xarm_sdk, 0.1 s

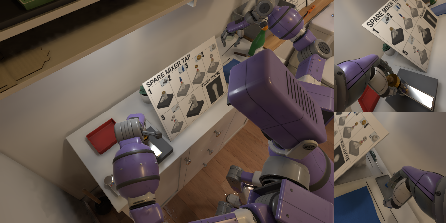R 425 -536 158, 0 0 -100, 97 26 0, 38, tips 15 20 124, 24 73 126, 7 74 125, -10 40 66. L 581 104 121, 0 1 -100, -53 85 1, 35, tips 15 -22 124, 24 -72 125, 6 -71 124, -10 -40 61. Camera 308 401 825, 27 -51 -82, -89 -45 -2
right.set_servo_cartesian([425.4, -535.6, 158.0, 179.9, -0.1, 104.9])
right.set_gripper_position(339)
right.move_thumb(15.1, 20.1, 124.4)
right.move_index(23.6, 73.2, 125.6)
right.move_middle(6.5, 73.6, 125.4)
right.move_ring(-9.9, 40.1, 65.9)
left.set_servo_cartesian([581.1, 104.2, 121.4, 179.3, 0.2, -147.9])
left.set_gripper_position(309)
left.move_thumb(14.6, -21.7, 124.0)
left.move_index(23.8, -72.4, 125.1)
left.move_middle(6.1, -70.8, 124.3)
left.move_ring(-9.9, -40.4, 60.8)

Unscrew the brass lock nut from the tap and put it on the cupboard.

right.set_servo_cartesian([425.7, -535.9, 157.6, 179.9, -0.1, 104.9])
right.set_gripper_position(340)
right.move_thumb(15.1, 19.9, 124.4)
right.move_index(23.6, 73.4, 125.6)
right.move_middle(6.0, 72.9, 125.4)
right.move_ring(-10.1, 40.2, 66.2)
left.set_servo_cartesian([581.3, 103.1, 121.4, 179.7, 0.0, -121.9])
left.set_gripper_position(177)
left.move_thumb(16.6, -33.7, 122.0)
left.move_index(22.8, -65.4, 124.1)
left.move_middle(6.1, -66.8, 123.3)
left.move_ring(-9.9, -40.4, 58.7)
